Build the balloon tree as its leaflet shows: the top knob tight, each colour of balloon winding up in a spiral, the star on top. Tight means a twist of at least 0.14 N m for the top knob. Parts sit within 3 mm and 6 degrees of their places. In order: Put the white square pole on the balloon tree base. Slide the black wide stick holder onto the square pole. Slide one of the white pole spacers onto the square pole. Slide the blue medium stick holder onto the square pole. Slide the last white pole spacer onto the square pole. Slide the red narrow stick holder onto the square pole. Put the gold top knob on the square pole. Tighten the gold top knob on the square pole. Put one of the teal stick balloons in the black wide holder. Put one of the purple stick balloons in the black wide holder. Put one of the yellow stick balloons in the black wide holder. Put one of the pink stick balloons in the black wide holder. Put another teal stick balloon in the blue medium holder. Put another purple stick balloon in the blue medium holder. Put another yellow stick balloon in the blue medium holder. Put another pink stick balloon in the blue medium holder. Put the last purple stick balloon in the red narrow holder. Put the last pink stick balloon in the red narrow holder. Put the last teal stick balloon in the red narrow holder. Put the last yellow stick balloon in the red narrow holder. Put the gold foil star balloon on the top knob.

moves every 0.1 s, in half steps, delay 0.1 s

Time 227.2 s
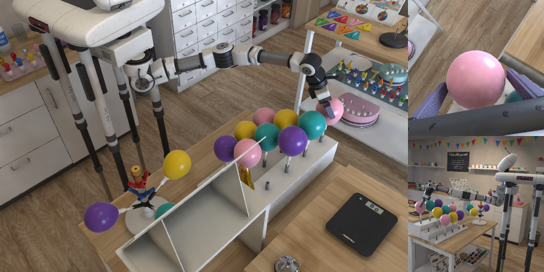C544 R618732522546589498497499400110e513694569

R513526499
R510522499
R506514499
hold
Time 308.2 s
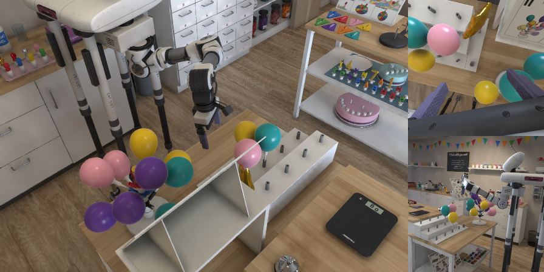C544 R501709465513599502468507406110e499675551

R559550530497464483500
R557552530496466485500
R555554529494466484500
R556554528495464482500
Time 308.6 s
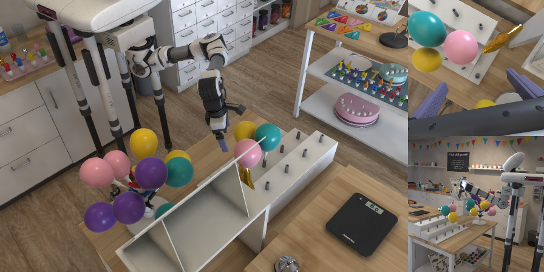C544 R513719471524597505494506400110e503677558

R553554528496466485500
R552556527494470487500
R541544522497480491500
R519522510499492494500
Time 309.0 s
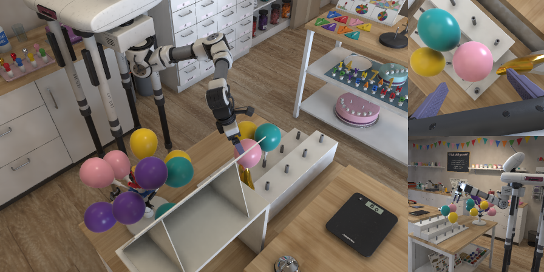C544 R524731478533594508519502402110e506680563

hold
hold
hold
hold
